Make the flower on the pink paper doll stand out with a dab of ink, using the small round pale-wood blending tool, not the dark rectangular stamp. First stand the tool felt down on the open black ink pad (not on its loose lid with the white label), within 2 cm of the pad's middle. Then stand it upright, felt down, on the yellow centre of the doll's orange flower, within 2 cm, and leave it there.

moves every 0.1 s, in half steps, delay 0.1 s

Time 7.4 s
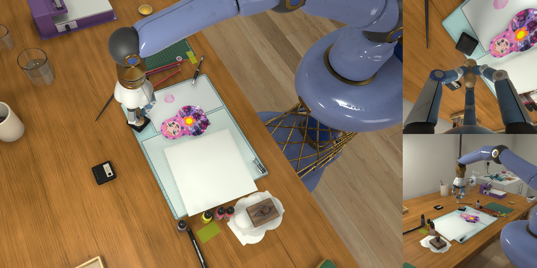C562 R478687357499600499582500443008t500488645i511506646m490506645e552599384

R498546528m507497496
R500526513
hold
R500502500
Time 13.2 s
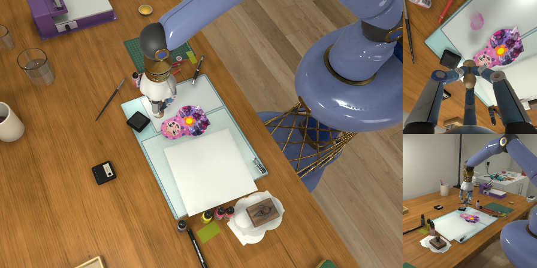C562 R497688363499600500582501443005t500489646i509505646m491506646e563577390

R585530508
R564540504
R537540503
R517530501
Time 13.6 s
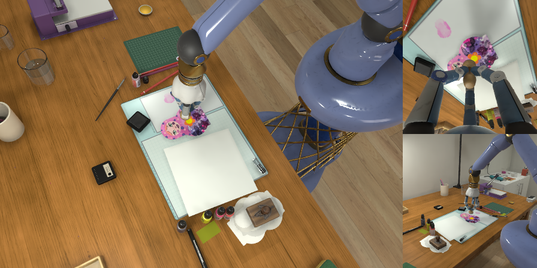C562 R513695365499600500582501443005t500489646i508505646m491505646e567573389

R506514500
hold
hold
R500502500
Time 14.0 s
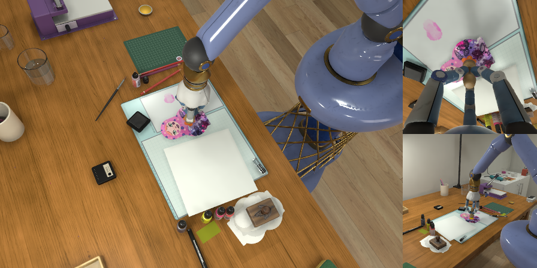C562 R515697365500600500582500443005t500489646i508505646m491505646e566574389

R501506502i489492492m511493493
R501508504
R503508503
R503510501
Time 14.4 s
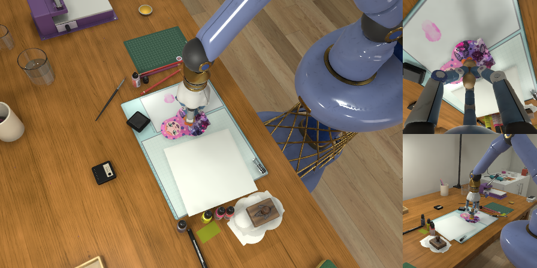C562 R515699365500600500582500443005t500489646i508505646m491505646e565574389

R500510500
R500510500
R500508500
R500506500
